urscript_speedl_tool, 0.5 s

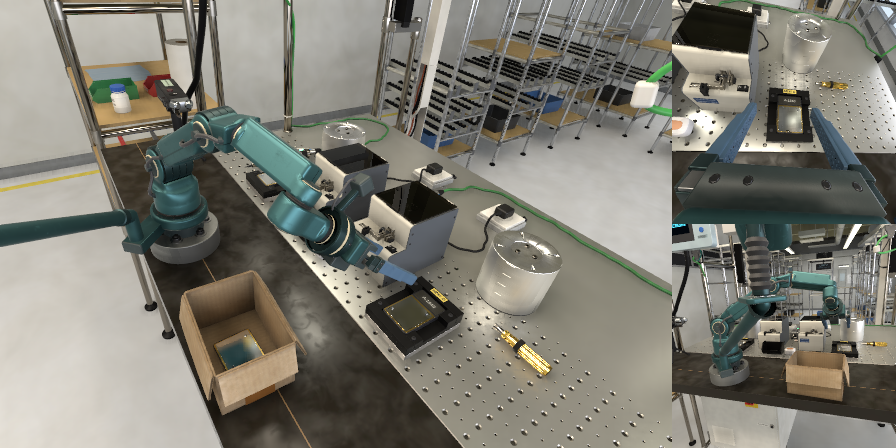R 126 429 477, 70 63 34, 50 -9 -86, 80. Camera 578, 5 60 80, 100 -8 0

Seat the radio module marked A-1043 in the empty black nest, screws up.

speedl(in_tool([0.000, -0.002, -0.002, 0.00, 0.00, 0.00]), a=5)
rq_move(0)
